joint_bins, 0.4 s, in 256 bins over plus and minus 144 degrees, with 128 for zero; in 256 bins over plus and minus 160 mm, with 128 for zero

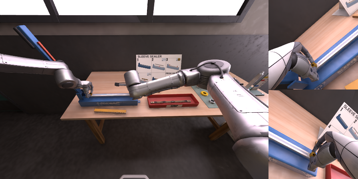R joints 87 35 -89 113 48 -82 107, 633 23 91, 0 1 -100, 100 -7 0, 4, tips 17 37 122, 19 65 124, 7 49 68, -11 47 60. L joints 105 77 -121 104 -108 33 -124, 625 326 92, -1 1 -100, -100 7 1, 4, tips 17 -37 122, 18 -66 123, 7 -49 68, -11 -46 60. Torso joints 702. Base. Head 0 40. Camera 142 3 550, 76 0 -65, 0 -100 0

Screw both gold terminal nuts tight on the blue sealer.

129 126 128 127 130 123 134 0 128 128 128 128 128 128 128 128 128 128 128 128 127 129 127 126 137 123 112 0 128 128 128 128 128 128 128 128 128 128 128 128 127 128 128 128 128 128
